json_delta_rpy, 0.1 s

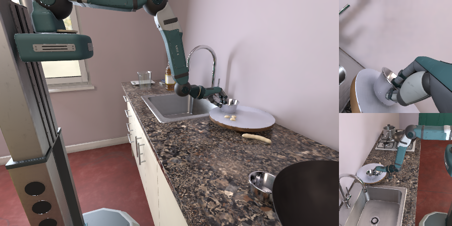R 727 -40 80, 58 -5 -81, 81 -7 58, 0, tips 16 38 125, 21 53 126, 4 53 126. Camera 194 -773 371, 31 88 -36, 94 -33 -1

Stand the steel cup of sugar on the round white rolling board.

{"arm": {"thumb": {"thumb_x": 0.0, "thumb_y": -6.0, "thumb_z": 3.0}, "index": {"index_x": 0.0, "index_y": 4.0, "index_z": 2.0}, "middle": {"middle_x": 0.0, "middle_y": 3.0, "middle_z": 2.0}}}
